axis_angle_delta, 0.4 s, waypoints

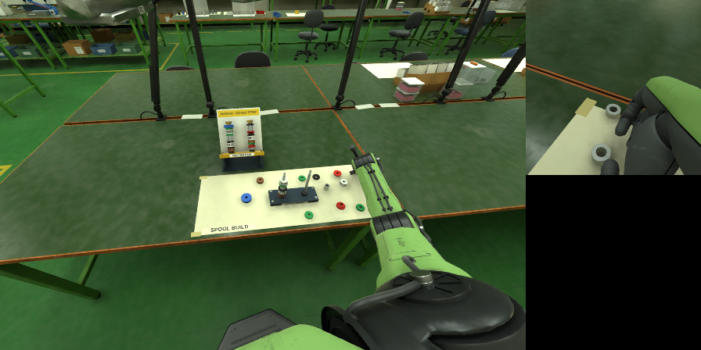R 556 -629 21, 44 -5 -90, -11 -99 0, 17, tips 17 24 107, 17 69 108, 6 43 74, -10 40 66. Base. Head -18 48. Camera 125 -25 663, 64 -21 -74, -31 -95 0

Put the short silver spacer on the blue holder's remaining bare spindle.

position: 1.2 -0.3 -1.3; rotation: 0.01 0.02 1.00 3.6; gripper: 1.7; thumb: 0.0 0.0 -0.1; index: 0.0 0.0 0.0; middle: 0.0 0.0 0.0; ring: 0.0 -0.1 -0.1
base: 0.0 0.0 0.0
head: 0.1 -0.1
